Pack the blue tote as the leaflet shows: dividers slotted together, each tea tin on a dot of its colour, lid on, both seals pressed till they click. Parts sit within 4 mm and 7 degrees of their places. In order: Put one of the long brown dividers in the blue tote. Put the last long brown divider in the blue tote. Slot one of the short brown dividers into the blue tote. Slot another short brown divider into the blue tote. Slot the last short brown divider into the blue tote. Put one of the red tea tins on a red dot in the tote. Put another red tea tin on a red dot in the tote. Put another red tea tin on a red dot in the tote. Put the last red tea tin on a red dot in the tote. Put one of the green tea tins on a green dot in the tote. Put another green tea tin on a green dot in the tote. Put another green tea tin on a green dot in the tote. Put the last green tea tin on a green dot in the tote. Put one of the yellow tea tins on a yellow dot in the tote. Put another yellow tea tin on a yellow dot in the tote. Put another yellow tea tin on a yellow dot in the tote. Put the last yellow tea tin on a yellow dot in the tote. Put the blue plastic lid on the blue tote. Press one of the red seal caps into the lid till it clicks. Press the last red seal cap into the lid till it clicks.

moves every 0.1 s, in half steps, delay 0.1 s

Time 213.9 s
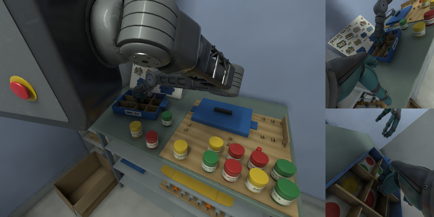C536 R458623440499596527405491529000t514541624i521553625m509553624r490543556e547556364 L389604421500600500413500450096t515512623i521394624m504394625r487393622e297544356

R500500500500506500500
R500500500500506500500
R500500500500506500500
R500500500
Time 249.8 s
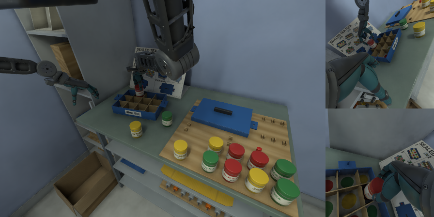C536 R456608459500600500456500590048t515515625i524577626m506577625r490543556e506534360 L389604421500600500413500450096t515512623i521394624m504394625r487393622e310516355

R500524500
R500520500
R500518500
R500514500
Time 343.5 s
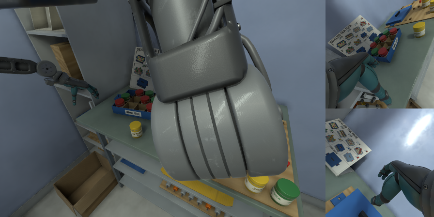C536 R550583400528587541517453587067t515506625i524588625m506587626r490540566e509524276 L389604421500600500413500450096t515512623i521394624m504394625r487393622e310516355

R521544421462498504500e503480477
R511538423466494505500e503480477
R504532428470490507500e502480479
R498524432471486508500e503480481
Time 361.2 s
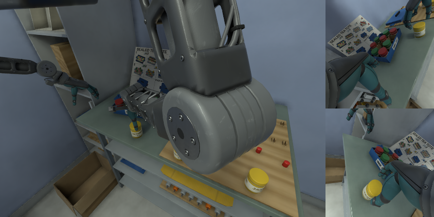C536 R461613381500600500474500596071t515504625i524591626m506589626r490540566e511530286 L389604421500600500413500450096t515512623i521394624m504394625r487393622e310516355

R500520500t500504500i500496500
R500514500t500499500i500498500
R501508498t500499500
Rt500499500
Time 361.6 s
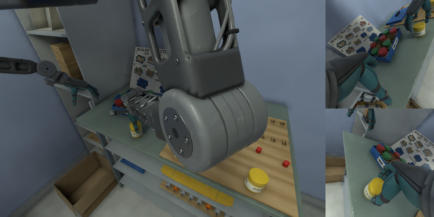C536 R461616381500600500474500596067t515506625i524587625m506588626r490540566e510531287 L389604421500600500413500450096t515512623i521394624m504394625r487393622e310516355

hold
R500500500t500504500i500495500m500495500
hold
Rt500504500i500495500m500495500
Rt500504500i500495500m500495500
Rt500504500i500495500m500495500
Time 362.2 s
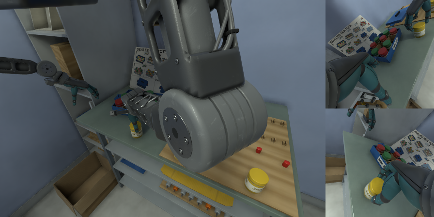C536 R461616381500600500474500596059t515509625i524583625m506583626r490540566e510531286 L389604421500600500413500450096t515512623i521394624m504394625r487393622e310516355

Rt500504500i500495500m500495500
Rt500504500i500495500m500494500
Rt500499500i500499500m500494500
Rt500501500i500499500m500499500
Rt500507500i500497500m500498499
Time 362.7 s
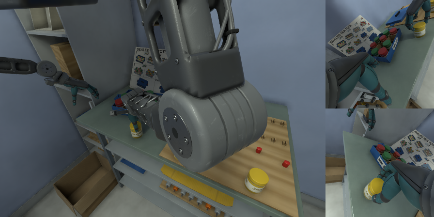C536 R461616381500600500474500596050t515511625i524577626m506576626r490540566e510531286 L389604421500600500413500450096t515512623i521394624m504394625r487393622e310516355

Rt501514498i499494499m500496498r500500497
Rt501517498i499493499m500494498
Rt501515498r500500497
R500492500t501515498i499491499m500492498r500500497
R500478500
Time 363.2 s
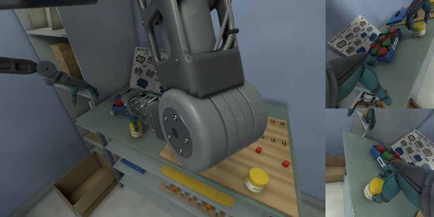C536 R461616381500600500474500596048t515514624i524577626m506576625r490540562e510531286 L389604421500600500413500450096t515512623i521394624m504394625r487393622e310516355

R500462500r500500497
R502448501
R499432502r500501497
R499420502
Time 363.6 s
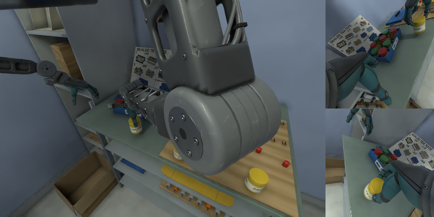C536 R461605381500600500474500597047t515514624i524577626m506576625r490540559e513529284 L389604421500600500413500450096t515512623i521394624m504394625r487393622e310516355

R505428516
R518450545500498500500r500501499
R527474571500494500500
R532492583500492500500
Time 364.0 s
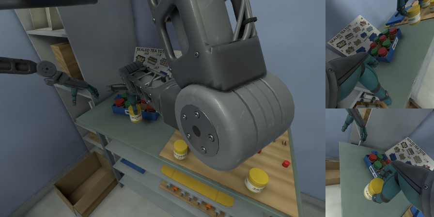C536 R464594390500600500472500596047t515514624i524576626m506576625r490542557e517530289 L389604421500600500413500450096t515512623i521394624m504394625r487393622e310516355

R535498587500492500500r500501499
R536500585500492500500
R536500585500492500500
R536500585500494500500
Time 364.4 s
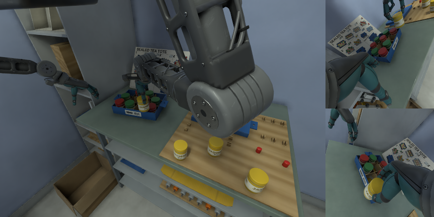C536 R471594408500600500466500594047t515514624i524576626m506576625r490543556e523534306 L389604421500600500413500450096t515512623i521394624m504394625r487393622e310516355

R534498584500494500500
R534498584500492500500
R536498585500492500500
R535498587502494501500
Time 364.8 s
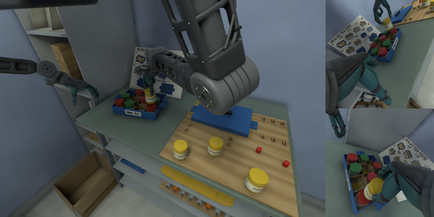C536 R479594426500600499461501592047t515514624i524576626m506576625r490543556e527535323 L389604421500600500413500450096t515512623i521394624m504394625r487393622e310516355

R532498585502494501500
R531500582500492500500
R530504575500494500500
R525510562500496500500
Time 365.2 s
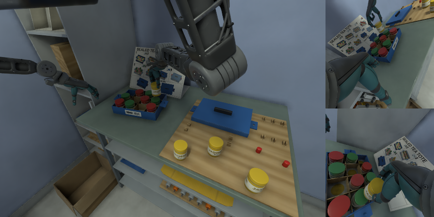C536 R486594444500600499457501590047t515514624i524577626m506576625r490543556e528534339 L389604421500600500413500450096t515512623i521394624m504394625r487393622e310516355

R514520538500496500500
R507526517
R503522504
hold
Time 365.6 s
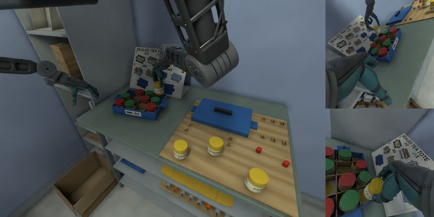C536 R488598449500600499455501589047t515514624i524577626m506576625r490543556e526533344 L389604421500600500413500450096t515512623i521394624m504394625r487393622e310516355

hold
R500500500t500516498r500501500
hold
R498504499
R498510499
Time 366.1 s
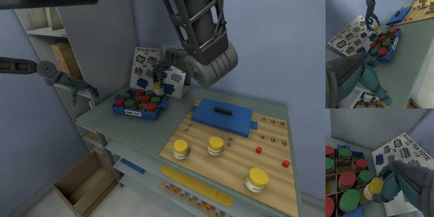C536 R488599449500600499455501589047t515514624i524576626m506576625r490543556e526533344 L389604421500600500413500450096t515512623i521394624m504394625r487393622e310516355

R498516499
R498518499
R500522500
R500526500
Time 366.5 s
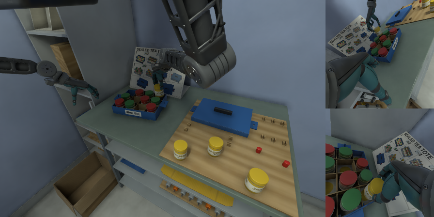C536 R487603449500600499455501589047t514514624i524576626m506576625r490543556e525534344 L389604421500600500413500450096t515512623i521394624m504394625r487393622e310516355

R500530500
R498532499
R500530500
R502526501
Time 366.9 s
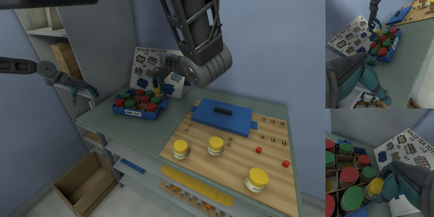C536 R487609449500600499455501589047t514514624i524576626m506576625r490543556e523534345 L389604421500600500413500450096t515512623i521394624m504394625r487393622e310516355

R500522500
R498520499
R498518499
R500512500
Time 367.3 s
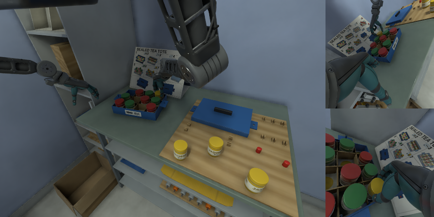C536 R487614449500600499455501589047t514514624i524576626m506576625r490543556e521535347 L389604421500600500413500450096t515512623i521394624m504394625r487393622e310516355

R502506501
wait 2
Rt501512499i500494499m500495499
Rt500504500i500498500m500498500
Rt500499500i500501500m500501500
Rt500497500i500503500m500503500
Rt500495500i500505500m500505500
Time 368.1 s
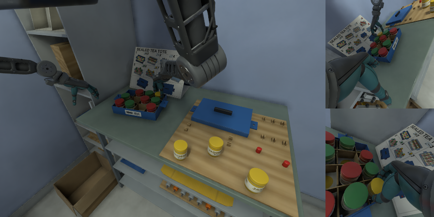C536 R487615449500600499455500589050t514512625i524577626m506577625r490543556e521535347 L389604421500600500413500450096t515512623i521394624m504394625r487393622e310516355

Rt500491500i499511500m500512500r500498504
Rt500495500i499509500m500509500r500497506
Ri500505500r500497507
Rt501501500m500501500r500499505
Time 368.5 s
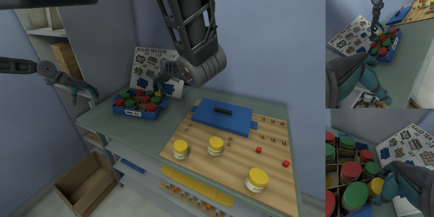C536 R487615449500600499455501589067t514505625i523588626m506587625r490541560e521535347 L389604421500600500413500450096t515512623i521394624m504394625r487393622e310516355

Rr500500504
hold
hold
R500486500r500500501
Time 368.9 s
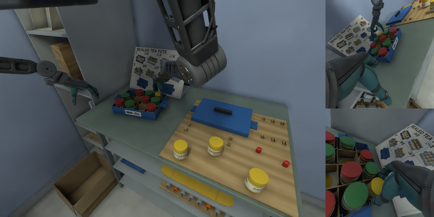C536 R487615449500600499455501589067t515506625i524588626m506588625r490540565e521535347 L389604421500600500413500450096t515512623i521394624m504394625r487393622e310516355

R500470500
R501454498
R504446491500502500500
R522458469500504500500
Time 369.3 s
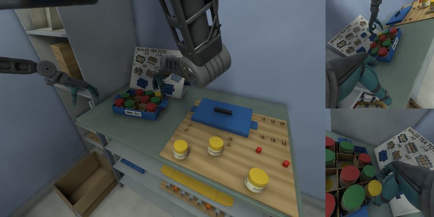C536 R488606448500600500456500590067t515506625i524588626m506588625r490540566e524534344 L389604421500600500413500450096t515512623i521394624m504394625r487393622e310516355

R545476442500506500500t500499500
R558492424500508500500
R560498420500510500500i500501500m500501500
R561500421500510500500
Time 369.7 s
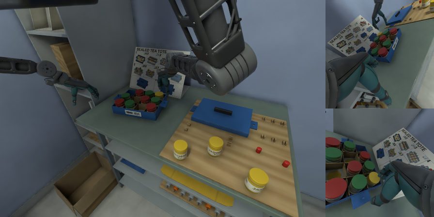C536 R499603434500600500461500592067t515506625i524588626m506588625r490540566e533532328 L389604421500600500413500450096t515512623i521394624m504394625r487393622e310516355

R562502419500508500500t500499500
R564502420500508500500m500501500
R562502419500508500500i500501500
R562502419499510502500
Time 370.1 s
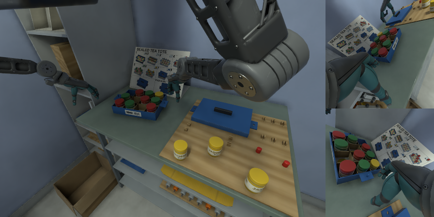C536 R512603416500600500467500594069t515505625i524589626m506589625r490540566e543524312 L389604421500600500413500450096t515512623i521394624m504394625r487393622e310516355

R562500419499510502500t500499500m500501500
R561500418500510500500
R556500423498508499500
R533500452e502476461
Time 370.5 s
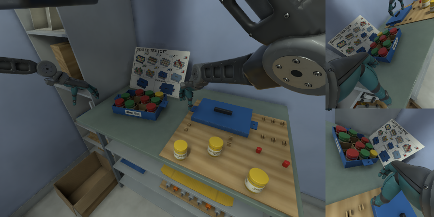C536 R525603399500600500474500596070t515504625i524589626m506590625r490540566e550511299 L389604421500600500413500450096t515512623i521394624m504394625r487393622e310516355

R512500486500502500500e470514470
Re455534473
R500502500e449538477
Re444540479
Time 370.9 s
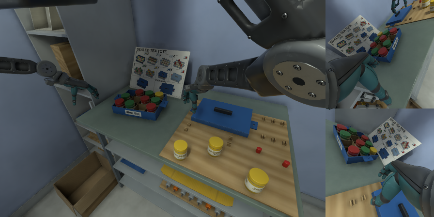C536 R527603397500600500474500597071t515504625i524589626m506590625r490540566e542516293 L389604421500600500413500450096t515512623i521394624m504394625r487393622e310516355

Re440540481
Re436540484
Re432538489
Re429538494
